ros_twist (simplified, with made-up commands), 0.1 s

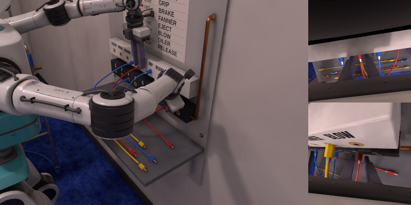R 568 -249 141, 38 53 -76, 0 -82 -58, 28. L 574 -58 250, 9 0 -100, -1 -100 0, 28. Camera 8 -901 687, 52 67 -53, 80 -61 1

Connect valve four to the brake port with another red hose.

right_twist: {linear: {x: -0.067, y: -0.066, z: 0.064}, angular: {x: -0.07, y: 0.05, z: -0.10}}
right_gripper: {position: 0.028}
left_twist: {linear: {x: -0.030, y: 0.009, z: 0.099}, angular: {x: 0.00, y: 0.00, z: 0.00}}
left_gripper: {position: 0.028}
